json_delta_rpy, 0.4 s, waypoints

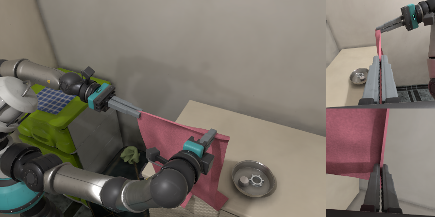R 205 -650 384, 96 -5 -29, 29 -3 96, 3. L 204 -436 384, 1 -99 -16, -100 -1 -2, 2. Camera -253 -767 878, 66 36 -65, 45 -89 -4

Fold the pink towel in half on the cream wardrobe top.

{"right": {"position": {"x": -3.1, "y": -0.5, "z": 2.7}, "rotation": {"roll": 0.0, "pitch": -0.5, "yaw": -0.5}, "grip": 0.00}, "left": {"position": {"x": -4.0, "y": 0.6, "z": 3.9}, "rotation": {"roll": -0.5, "pitch": -0.1, "yaw": -0.5}, "grip": 0.00}}
